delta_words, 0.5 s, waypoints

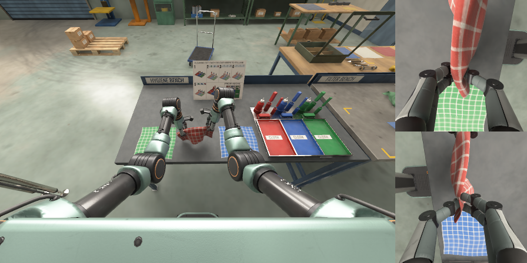R 67 612 467, -22 98 -5, -1 5 100, 0, tips 0 -8 144, 12 7 145, -12 7 145. L -81 667 471, 18 98 -2, 0 -2 -100, 0, tips 0 8 145, 12 -7 145, -12 -7 146. Base. Head 0 54. Camera 772, 0 81 59, 100 0 0

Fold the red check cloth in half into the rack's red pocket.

R left 8 tipleft 2t500501500i500498499m500497499 L left 17 up 33 near 4 tipnear 2 tipleft 6t500497500i500504499m500503499 B500500500
